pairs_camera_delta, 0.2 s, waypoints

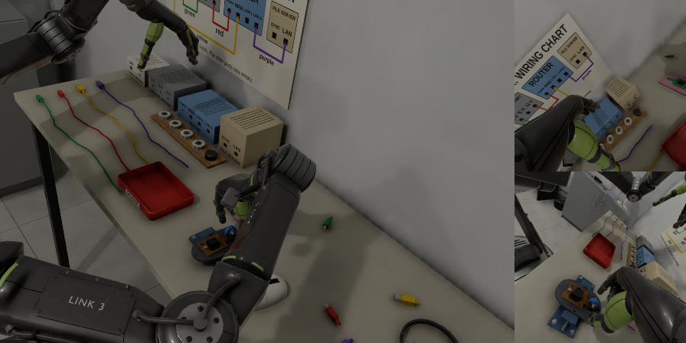R -51 102 897, -12 79 60, -64 -52 56, 23, tips 15 19 125, 15 71 126, 6 44 74, -10 40 66, -22 39 60. L -194 -241 1023, -12 79 60, -87 20 -44, 96, tips 15 12 123, 21 -106 124, 4 -106 125, -13 -107 122, -28 -104 102. Base. Camera 685, 12 -79 -60

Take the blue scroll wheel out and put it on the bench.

R: position x=+0 y=+0 z=+0 rotation rx=+0.1 ry=+0.6 rz=+0.3 grip=-13 thumb thumb_x=+1 thumb_y=+9 thumb_z=-1 index index_x=+0 index_y=-7 index_z=+0 middle middle_x=+0 middle_y=+0 middle_z=+0 ring ring_x=+0 ring_y=+0 ring_z=+1 little little_x=+1 little_y=+0 little_z=-1 | L: position x=+0 y=+0 z=+0 rotation rx=+0.0 ry=+0.0 rz=+0.0 | base forward=+0 left=+0 turn_left=+0.0
